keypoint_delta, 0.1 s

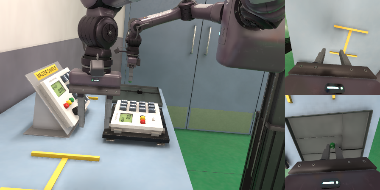R -39 286 1317, 0 100 0, -2 0 100, 16. L -93 228 535, 0 100 0, -100 0 -9, 46. Base. Camera 378, 3 27 96, 100 -9 0

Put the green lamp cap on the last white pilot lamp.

R505485462500499515501499483 L500500500500500500500500500 B500500500
